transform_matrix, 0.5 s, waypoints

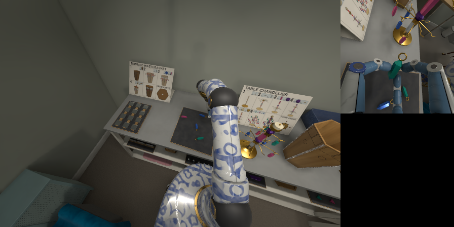R 551 13 984, -23 -68 -70, -96 27 5, 23, tips 0 -22 133, 15 9 132, -16 9 132. Base. Head 20 52. Camera 11 177 1607, 58 21 -79, 34 -94 0
matrix: -0.150 -0.962 -0.228 0.551 -0.684 0.268 -0.679 0.013 0.714 0.054 -0.698 0.984; gripper: 0.023; thumb: 0.000 -0.022 0.133; index: 0.015 0.009 0.132; middle: -0.016 0.009 0.132
base: 0.000 0.000 0.000
head: 0.348 0.908

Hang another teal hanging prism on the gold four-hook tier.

matrix: -0.127 -0.942 -0.310 0.505 -0.319 0.335 -0.887 -0.122 0.939 -0.014 -0.343 1.034; gripper: 0.021; thumb: 0.000 -0.021 0.132; index: 0.016 0.009 0.132; middle: -0.015 0.008 0.131
